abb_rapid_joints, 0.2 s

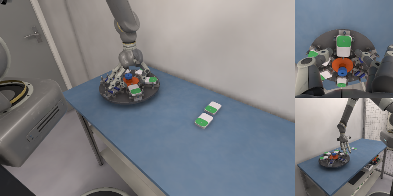R joints 22 40 3 112 -12 32 -145, 525 -170 130, 0 0 -100, -49 87 0, 69, tips 0 -47 176, 30 125 157, 0 45 178, -30 124 157. Torso joints 940. Base. Camera -147 -376 556, 78 16 -61, 17 -98 -5
MoveAbsJ [22.4,40.0,2.7,112.5,-11.7,32.2,-145.1], vmax, fine, tool0;
g_MoveTo 69.4;
Set_thumb [0.0,-47.4,175.6];
Set_index [30.3,124.9,156.9];
Set_middle [0.0,45.3,178.1];
Set_ring [-30.3,124.5,157.0];
Set_torso [939.9];
Set_base [0.0,0.0,0.0];

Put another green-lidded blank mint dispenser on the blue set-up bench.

MoveAbsJ [22.3,42.5,2.6,112.1,-11.5,29.7,-144.0], vmax, fine, tool0;
g_MoveTo 59.6;
Set_thumb [0.0,-42.4,175.7];
Set_index [30.3,124.1,156.9];
Set_middle [0.0,40.3,178.1];
Set_ring [-30.3,124.5,156.9];
